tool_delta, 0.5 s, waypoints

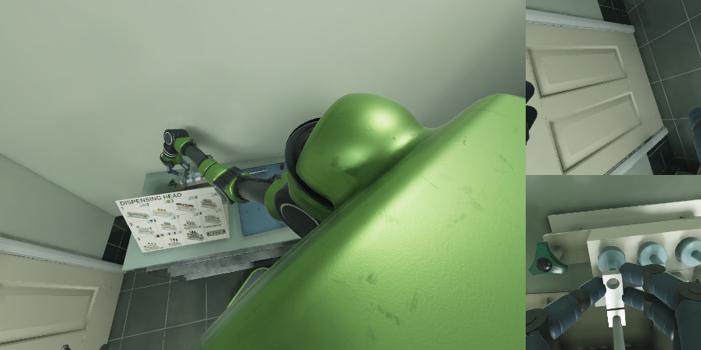R -414 738 525, 6 100 -2, 97 -5 24, 10, tips 0 -14 145, 12 14 146, -12 13 146. L -569 809 -163, -65 71 28, 65 71 -27, 126, tips 0 75 145, 12 -74 147, -12 -74 147. Base. Head -52 55. Camera 919, 0 82 57, 100 0 0

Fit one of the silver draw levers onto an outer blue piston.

R502500504500499499490t500513494i500490497m500486494 L501500500500500500500 B500500500 E500500
